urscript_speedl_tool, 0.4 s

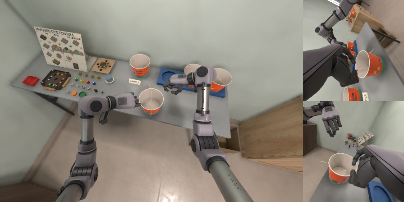R 106 573 364, -31 94 -15, -88 -22 42, 5, tips 16 32 108, 22 61 110, 5 43 74, -11 40 66, -27 37 59. L -104 562 288, 12 83 54, -99 14 0, 8, tips 15 -30 111, 22 -64 115, 5 -43 78, -11 -40 68, -27 -38 60. Base. Head 0 62. Camera 1596, 0 88 47, 100 0 0

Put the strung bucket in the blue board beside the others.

speedl(in_tool([0.000, 0.000, 0.000, 0.00, 0.00, 0.00]), a=5) # right
rq_move(242) # right
set_thumb([0.000, 0.000, 0.000]) # right
set_index([0.000, 0.000, 0.000]) # right
set_middle([0.000, 0.000, 0.000]) # right
set_ring([0.000, 0.000, 0.000]) # right
set_little([0.000, 0.000, 0.000]) # right
speedl(in_tool([0.000, 0.000, 0.000, 0.00, 0.00, 0.00]), a=5) # left
rq_move(0) # left
set_thumb([0.002, 0.085, 0.013]) # left
set_index([0.007, -0.075, 0.008]) # left
set_middle([0.000, -0.154, 0.090]) # left
set_ring([-0.012, -0.166, 0.119]) # left
set_little([-0.030, -0.160, 0.106]) # left
set_base([0.000, 0.000, 0.000])
set_head([0.00, 0.00])
